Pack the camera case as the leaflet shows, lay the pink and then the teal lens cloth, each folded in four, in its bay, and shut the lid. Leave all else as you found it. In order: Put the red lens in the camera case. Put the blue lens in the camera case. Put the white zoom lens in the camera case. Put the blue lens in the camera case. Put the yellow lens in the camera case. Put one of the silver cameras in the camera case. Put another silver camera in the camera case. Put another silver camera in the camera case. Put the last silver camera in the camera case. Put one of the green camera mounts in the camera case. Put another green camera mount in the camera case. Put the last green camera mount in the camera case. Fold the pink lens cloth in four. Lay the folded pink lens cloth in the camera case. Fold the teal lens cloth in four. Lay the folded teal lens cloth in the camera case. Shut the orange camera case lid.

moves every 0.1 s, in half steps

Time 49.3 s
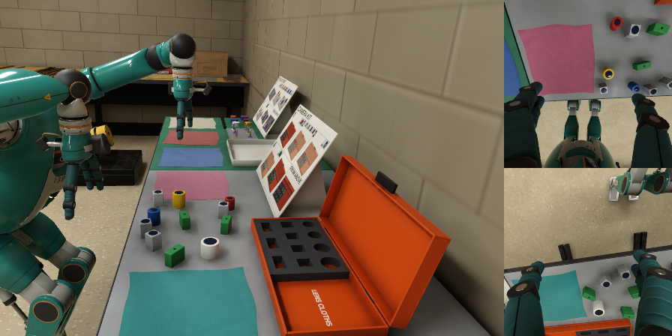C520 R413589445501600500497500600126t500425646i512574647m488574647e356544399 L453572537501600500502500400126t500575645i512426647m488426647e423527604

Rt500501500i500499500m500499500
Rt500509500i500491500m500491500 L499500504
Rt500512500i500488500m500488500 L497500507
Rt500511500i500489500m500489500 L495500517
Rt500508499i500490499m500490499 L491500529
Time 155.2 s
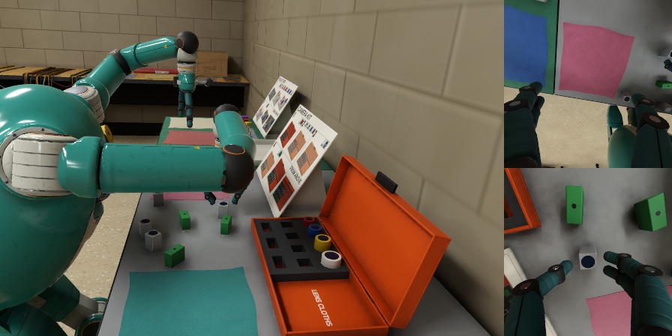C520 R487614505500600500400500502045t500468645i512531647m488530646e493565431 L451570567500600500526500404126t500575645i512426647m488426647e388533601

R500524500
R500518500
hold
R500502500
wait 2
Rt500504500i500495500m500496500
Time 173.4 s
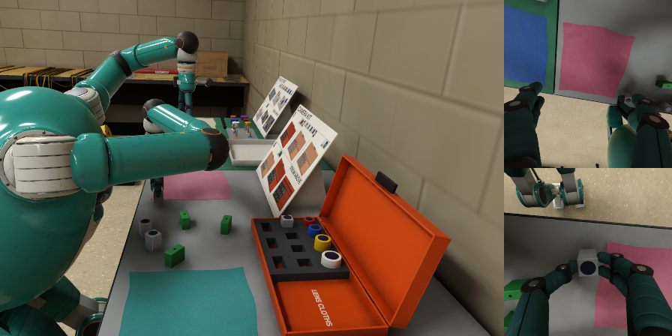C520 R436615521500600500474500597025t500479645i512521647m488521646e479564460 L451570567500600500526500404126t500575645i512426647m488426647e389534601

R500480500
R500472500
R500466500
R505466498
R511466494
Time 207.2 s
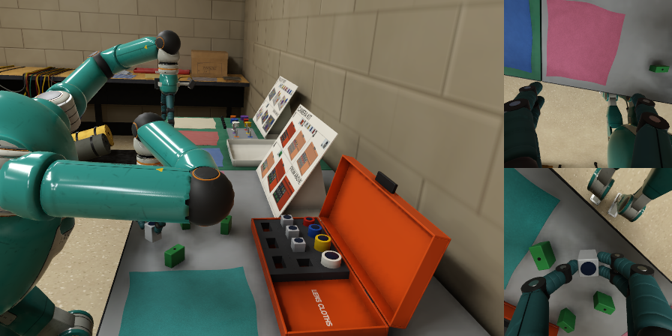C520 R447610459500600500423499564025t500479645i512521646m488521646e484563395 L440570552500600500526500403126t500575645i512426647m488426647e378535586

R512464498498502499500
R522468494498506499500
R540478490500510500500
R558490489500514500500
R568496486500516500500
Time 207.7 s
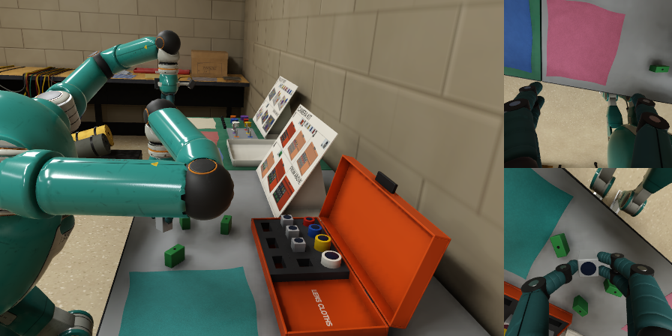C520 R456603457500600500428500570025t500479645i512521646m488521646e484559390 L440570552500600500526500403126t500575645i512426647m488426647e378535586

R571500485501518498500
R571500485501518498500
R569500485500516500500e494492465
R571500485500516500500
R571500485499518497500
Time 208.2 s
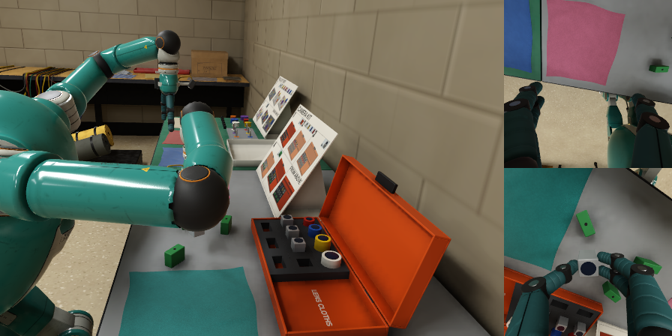C520 R475603453499600500440500580025t500479645i512521646m488521646e483558380 L440570552500600500526500403126t500575645i512426647m488426647e377534586

R571500485499518497500
R571500485500516500500
R571498485500516500500
R571498485501516498500
R571500485501516498500
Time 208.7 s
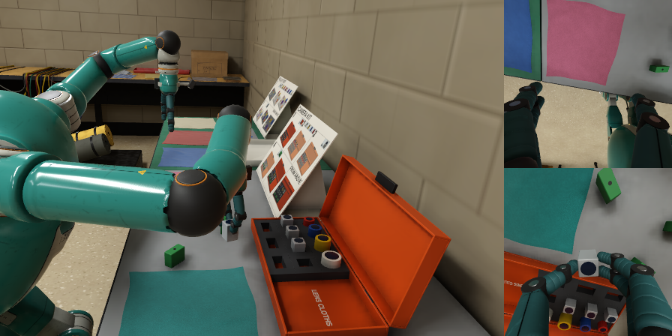C520 R495603449500600500454500589025t500479645i512521646m488521646e482558377 L440570552500600500526500403126t500575645i512426647m488426647e377535586

R571500485500518500500
R571500485498518499500
R570498487499516497500
R570498487501516498500
R571500485501518498500e503492514
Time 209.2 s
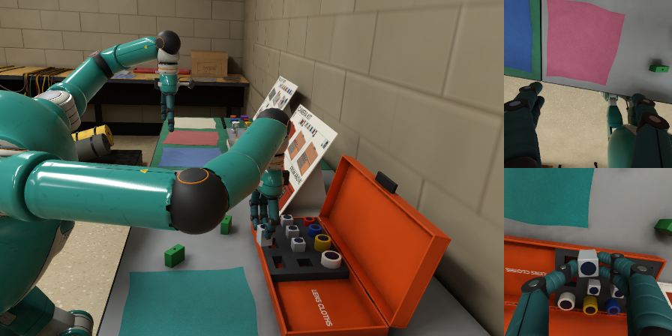C520 R513603445500600500468500595025t500479645i512521646m488521646e482558379 L440570552500600500526500403126t500575645i512426647m488426647e377534586

R569500485499518497500e503490519
R569498485499516497500e505494526
R564500487501514498500e506496528
R556502488501514498500
R540508492501510498500
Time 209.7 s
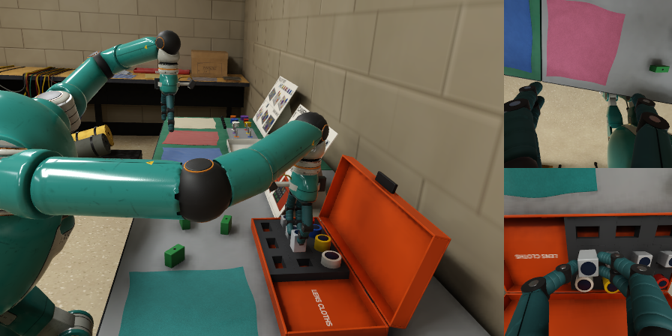C520 R533603441500600500485500599025t500479645i512521646m488521646e484557386 L440571552499600500526500403126t500575645i512426647m488426647e378535586

R523514496500506500500
R512520498
R504522500499500497500
R501518498
R500512500
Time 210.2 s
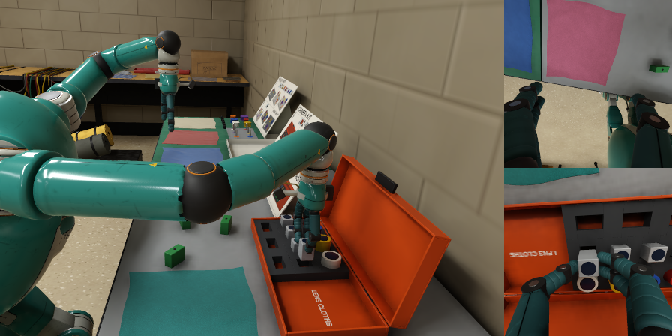C520 R536608440501600499487501599025t500479645i512521646m488521646e484559387 L440570552500600500526500403126t500575645i512426647m488426647e378535586

R500506500
hold
hold
hold
R498502499
hold
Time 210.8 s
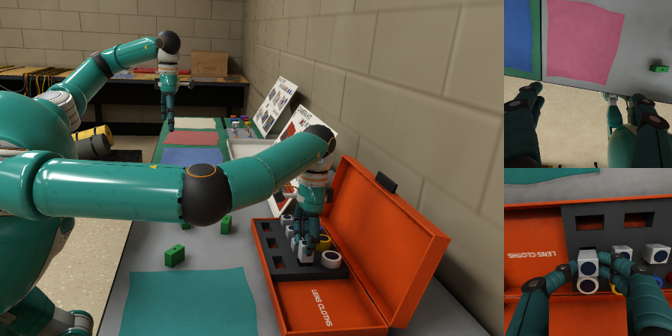C520 R536609440501600500487501599025t500479645i512521646m488521646e484559387 L440570552500600500526500403126t500575645i512426647m488426647e378535586

R498502499
R500504500
R500504500
R500504500
R500506500
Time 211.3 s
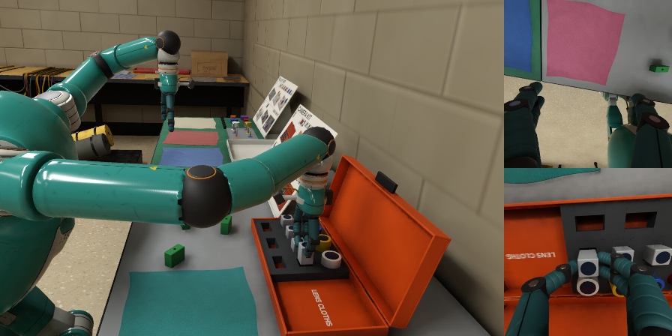C520 R536610440501600500487501599025t500479645i512521646m488521646e484560387 L440570552500600500526500403126t500575645i512426647m488426647e378535586

R500508500
R500508500
R500508500
R500508500
R500510500
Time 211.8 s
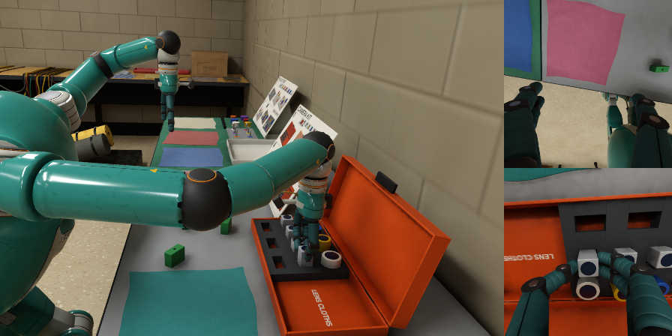C520 R536613440501600500487501599025t500479645i512521646m488521646e484561387 L440570552500600500526500403126t500575645i512426647m488426647e378535586

R500510500
R500508500
R500508500
R500508500
R500508500
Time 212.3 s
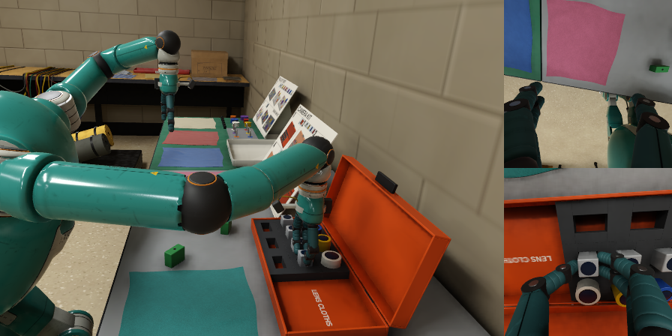C520 R536615440501600500487501599025t500479645i512521646m488521646e484563387 L440570552500600500526500403126t500575645i512426647m488426647e378535586

R500508500
R500508500
R500508500
hold
R499498502
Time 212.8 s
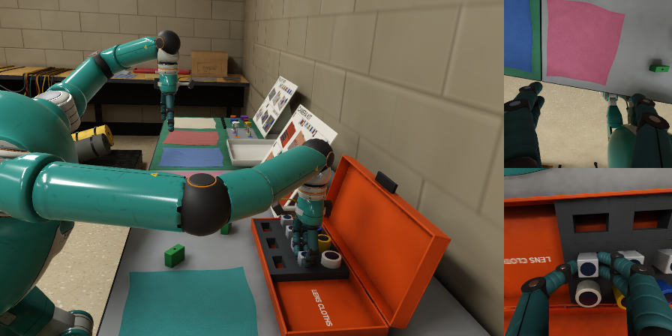C520 R536616440501600500487501599025t500479645i512521646m488521646e484563387 L439570552500600500526500403126t500575645i512426647m488426647e378535586

hold
R500500500
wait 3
Rt500503499i500497499m500497499
Rt500499500i500499500m500499500
Rt500498500i500502500m500502500
Rt500498500i500503500m500503500
Rt500497500i500504500m500504500
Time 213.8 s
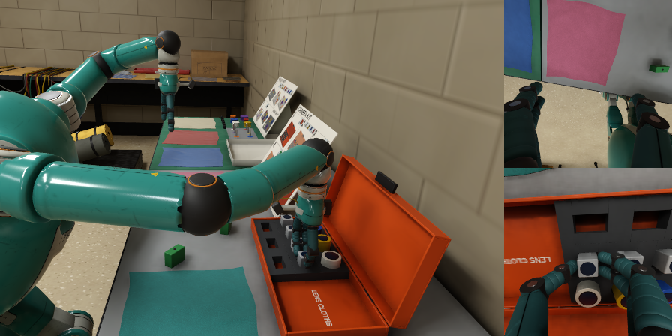C520 R536616440501600500487501599029t500477645i512522646m488522646e484563387 L440570552500600500526500403126t500575645i512426647m488426647e378535586

R499500502
hold
Rt500499500
hold
hold
R500496500
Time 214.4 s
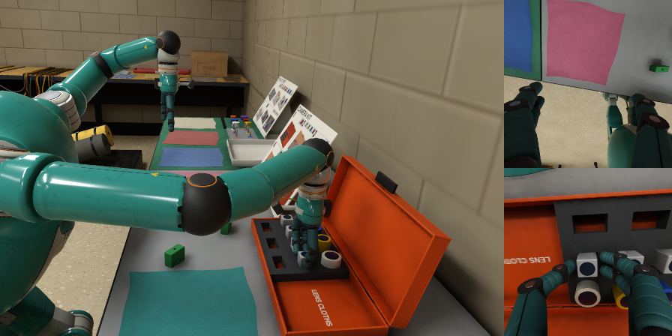C520 R536616440501600500487501599034t500474646i512525647m488525647e484563387 L440570552500600500526500403126t500575645i512426647m488426647e378535586

R500490500
R500482500
R500476500
R500468500
R500464500500498500500
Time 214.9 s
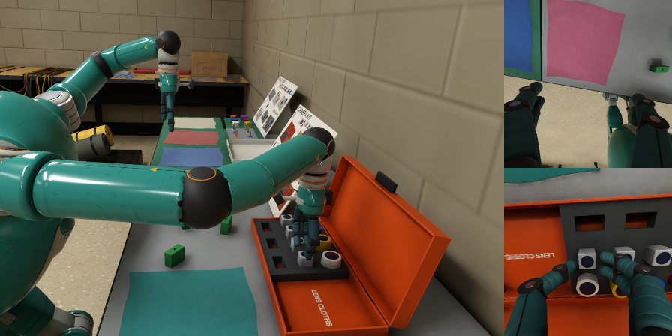C520 R536609440501600500487500599034t500474646i512525647m488525647e484561387 L440570552500600500526500403126t500575645i512426647m488426647e378535586

R494466504500496500500
R489470511500492500500
R482482519499484502500
R472492526499476502500
R468496530500474500500
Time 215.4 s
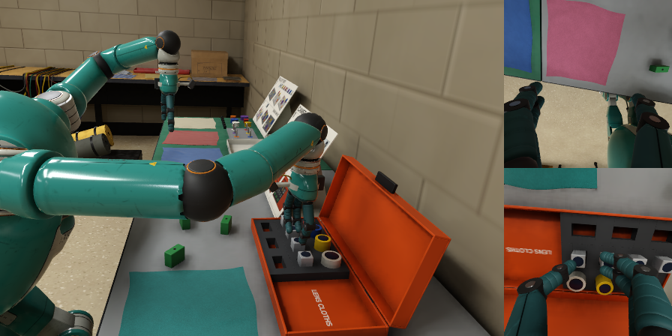C520 R531604445501600499472501596034t500474646i512525647m488525647e484558388 L440570552499600500526500403126t500575645i512426647m488426647e378535586

R466498532502474501500
R466500532502472501500
R468500532500472500500
R468500532499474502500
R466500532499474502500e500496511
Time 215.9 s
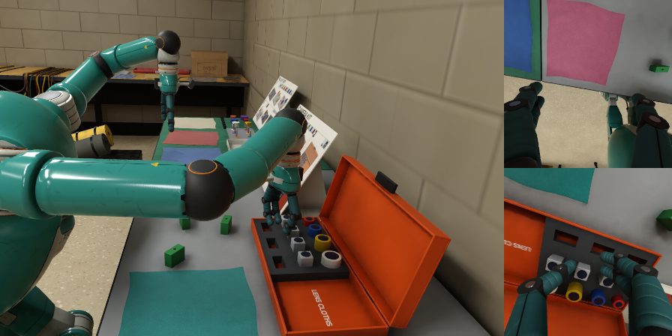C520 R522604454500600500449500586034t500474646i512525647m488525647e484559390 L440570552499600500526500403126t500575645i512426647m488426647e378535586

R466500532500472500500
R466500532502472501500
R466500532502474501500
R468500530500474500500
R468500532500472500500
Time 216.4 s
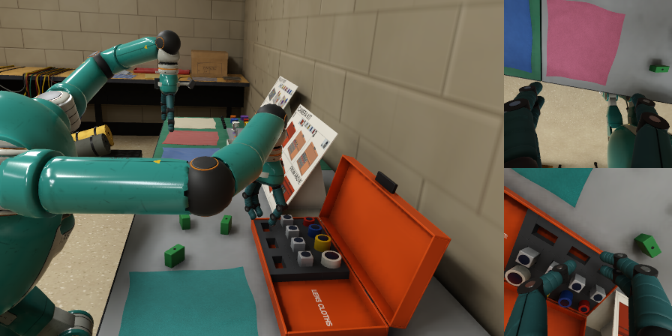C520 R513604462501600500428500569034t500474646i512525647m488525647e484559394 L440570552500600500526500403126t500575645i512426647m488426647e378535586

R466500532499472502500
R466500532499474502500
R468500532500474500500
R468500532502472501500
R466500532502474501500
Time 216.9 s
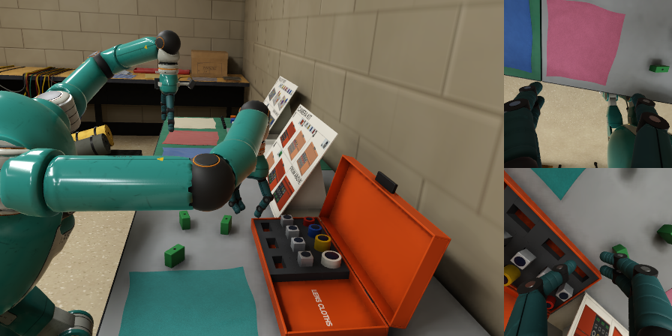C520 R503604471500600500412500548034t500474646i512525647m488525647e484559400 L440570552500600500526500403126t500575645i512426647m488426647e378535586

R466500532500474500500
R468498532500472500500
R468500532500474500500e498492527
R469500529500476500500
R472500526500476500500
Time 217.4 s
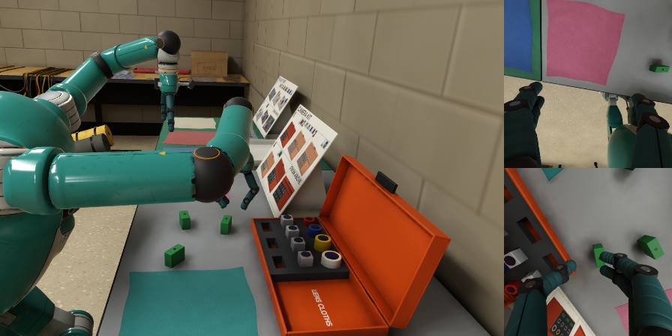C520 R494604480500600500403500525034t500474646i512525647m488525647e484559407 L440570552499600500526500403126t500575645i512426647m488426647e378535586

R475500524501480503500
R479502520501484503500
R484506513500486500500
R490512509
R496518505500498500500
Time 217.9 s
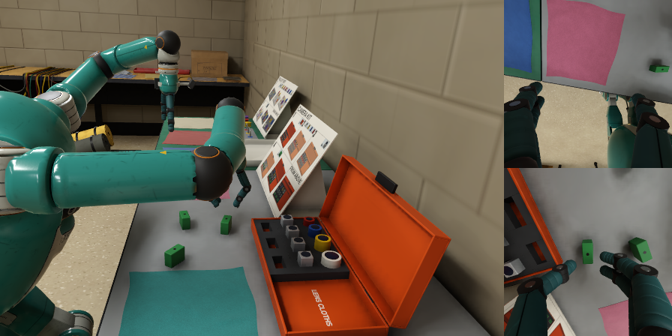C520 R490606484500600500401500513034t500474646i512525647m488525647e483560411 L440570552500600500526500403126t500575645i512426647m488426647e378535586

R500518500
R500514500
hold
R500502500
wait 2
R500504500
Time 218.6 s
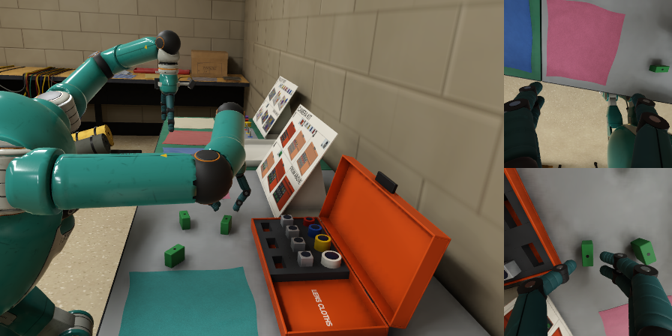C520 R490608484499600500401499513034t500474646i512525647m488525647e483561411 L440570552500600500526500403126t500575645i512426647m488426647e378535586

R500510500
R499518502500502500500
R501522503
R501524503501502498500
R499524502
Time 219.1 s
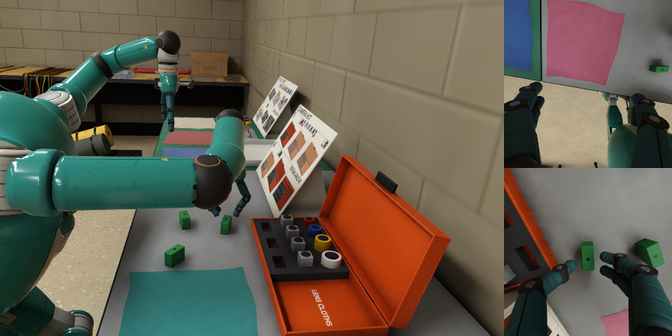C520 R490613485500600500401500514034t500474646i512525647m488525647e483564411 L440570552500600500526500403126t500575645i512426647m488426647e378535586

R500526500
R500524500
R500518500
R500512500
R500506500
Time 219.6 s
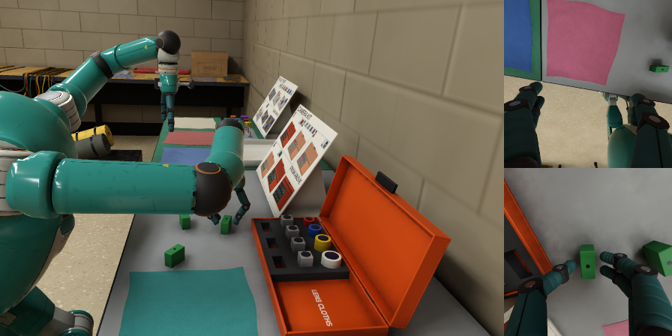C520 R490618485500600500401500514034t500474646i512525647m488525647e483567410 L440570552500600500526500403126t500575645i512426647m488426647e378535586

hold
hold
Rt500505500i500495500m500495500
hold
Rt500505500m500495500
Rt500505500i500495500m500495500
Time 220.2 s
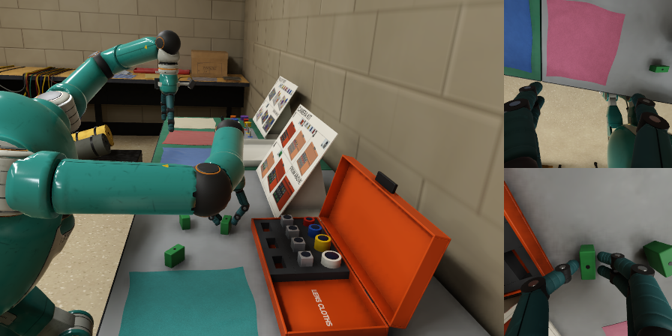C520 R490619485500600500401500514025t500478646i512521646m488521647e483567410 L440570552500600500526500403126t500575645i512426647m488426647e378535586

Rt500505500i500495500m500495500
Rt500505500i500495500m500495500
Rt500501500i500498500m500498500
Rt500503498i500498499m500498499
Rt500507497i500496498m500496498
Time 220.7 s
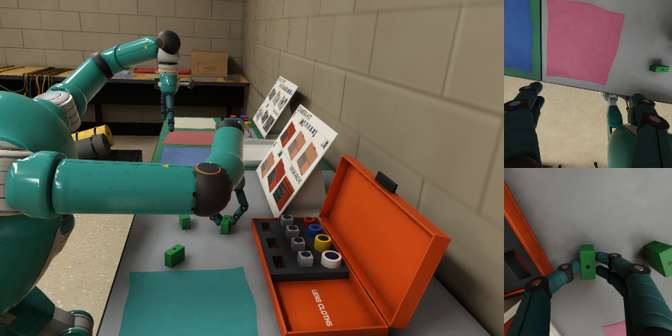C520 R490618485500600500401500514020t500481646i512518647m488518647e483567410 L440570552500600500526500403126t500575645i512426647m488426647e378535586

Rt500509497i500495498m500495498
Ri500494498m500494498
hold
hold
R500498500
R500496500
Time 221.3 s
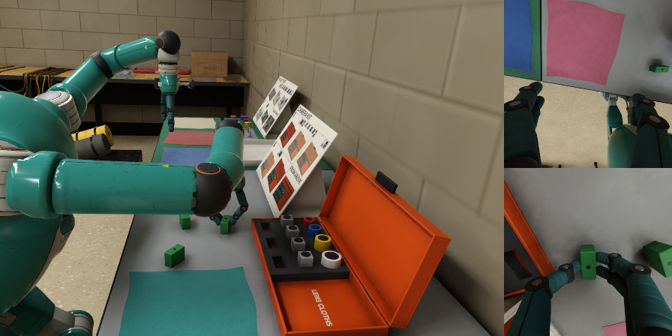C520 R490618485500600500401500514018t500483645i512518646m488518646e483567410 L440570552500600500526500403126t500575645i512426647m488426647e378535586

R500492500
R500492500
R500494500
R500494500
hold
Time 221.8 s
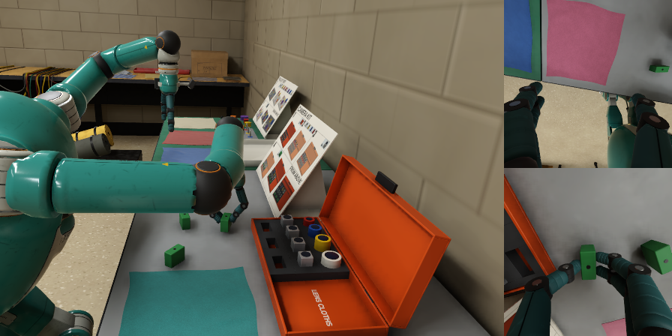C520 R490617485500600500401500514018t500483645i512518646m488518646e483566410 L440570552500600500526500403126t500575645i512426647m488426647e378535586

hold
hold
R500492500
R500482500
R504466500
R511458500
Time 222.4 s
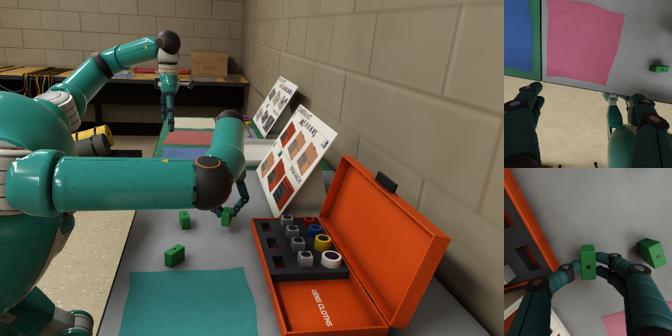C520 R491611485500600501401500514018t500483645i512518646m488518646e483564411 L440570552500600500526500403126t500575645i512426647m488426647e378535586

R527466496500492500500
R544480492499484502500
R558492491500482500500e500484504
R562498490500482500500e500484506
R565500489500482500500
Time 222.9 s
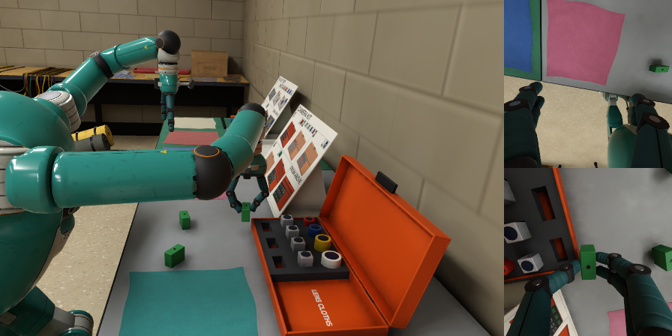C520 R504607482499600500400499500018t500483645i512518646m488518646e483560411 L440570552500600500526500403126t500575645i512426647m488426647e378535586

R564500491500480500500
R558504491499482497500
R549508492499486497500
R528512494500492500500
R509514499
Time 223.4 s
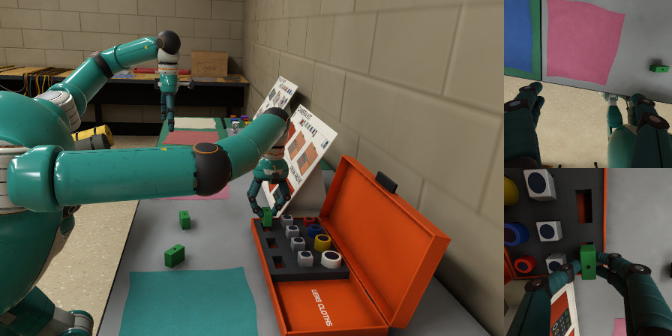C520 R517609480499600499401499487018t500483645i512518646m488518646e482559415 L440570552500600500526500403126t500575645i512426647m488426647e378535586

R499510502
R500504500
hold
R500500500
hold
R500502500
R500502500500498500500
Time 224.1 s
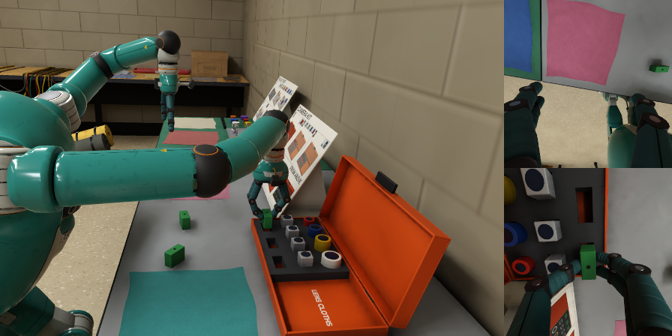C520 R517611480499600499401499487018t500483645i512518646m488518646e482560415 L440570552500600500526500403126t500575645i512426647m488426647e378535586

R500504500
hold
R500504500
R500504500
R500506500
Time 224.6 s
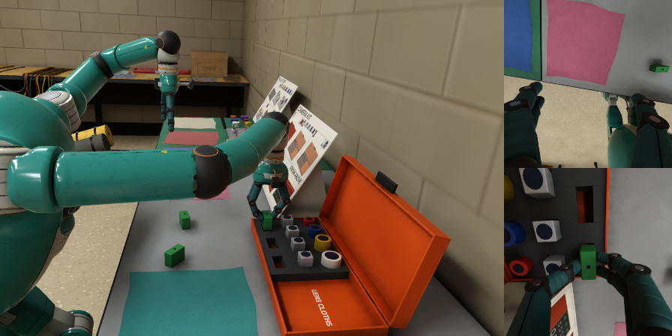C520 R517612480499600500401499486018t500483645i512518646m488518646e482561415 L440570552500600500526500403126t500575645i512426647m488426647e378535586

R500506500
R500508500
R500508500
R500508500
R500508500
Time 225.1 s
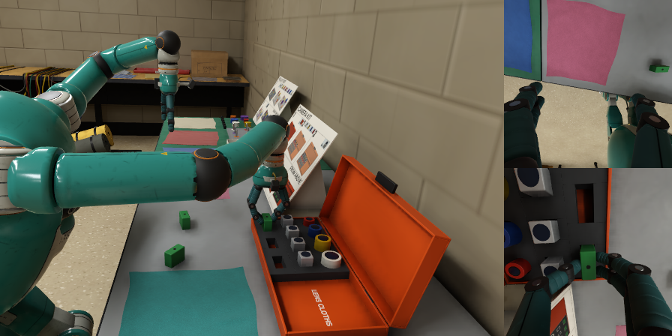C520 R517614480499600499401499486018t500483645i512518646m488518646e482562415 L440570552500600500526500403126t500575645i512426647m488426647e378535586

R500508500
R500508500
R500508500
R500508500
R500508500
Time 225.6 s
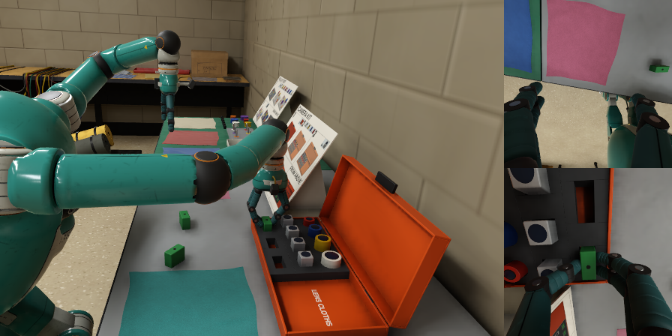C520 R517616480499600499401499486018t500483645i512518646m488518646e482563415 L440570552500600500526500403126t500575645i512426647m488426647e378535586

R500508500
R500508500
R500506500
R500500500
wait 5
Rt500506498i500495498
Rt500503499i500498499m500497499
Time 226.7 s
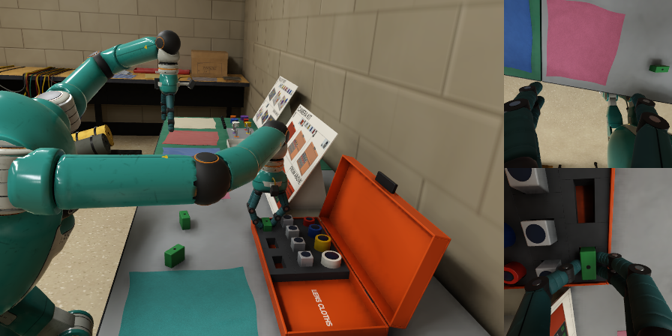C520 R517617480500600499401499486018t500483645i512518646m488518646e482564415 L440570552500600500526500403126t500575645i512426647m488426647e378535586

Rt500499500i500501500m500501500
Rt500498500i500502500m500502500
Rt500497500i500503500m500503500
Rt500496500i500503500m500503500
Ri500502500
Rm500501500
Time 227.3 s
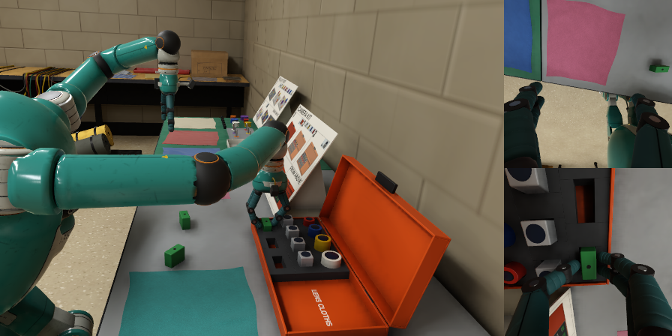C520 R517617480499600499401499486026t500479645i512522646m488522647e482564415 L440570552500600500526500403126t500575645i512426647m488426647e378535586

hold
Rt500499500
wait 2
R498494499
R498486499
R500474500t500499500
R500466500
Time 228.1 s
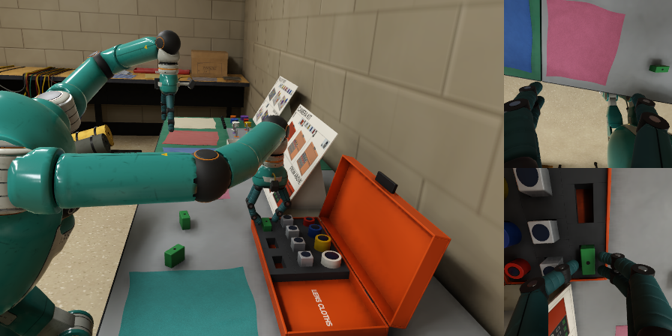C520 R517613480500600500401500486027t500477645i512522647m488522647e482562415 L440570552500600500526500403126t500575645i512426647m488426647e378535586

R488462502500498500500
R473462504
R454476507500496500500
R436492509500492500500
R429500510500492500500
